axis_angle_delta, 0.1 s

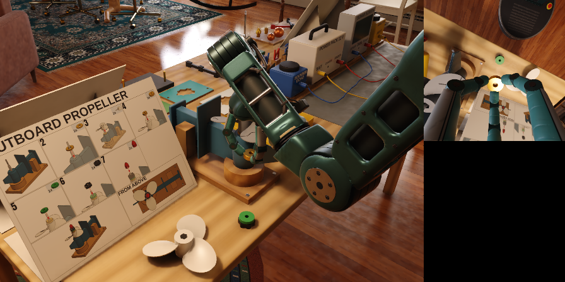R 422 -196 190, 0 0 -100, 24 97 0, 26, tips 0 -21 152, 20 12 152, -17 10 152. Base. Camera 125 440 674, 44 -71 -55, -85 -53 0

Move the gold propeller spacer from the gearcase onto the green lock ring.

position: -0.5 1.4 -5.1; rotation: 0.38 0.24 0.89 1.1; gripper: 1.1; thumb: 0.0 0.7 -0.3; index: -0.8 -0.7 -0.4; middle: 0.7 -0.4 -0.3
base: 0.0 0.0 0.0
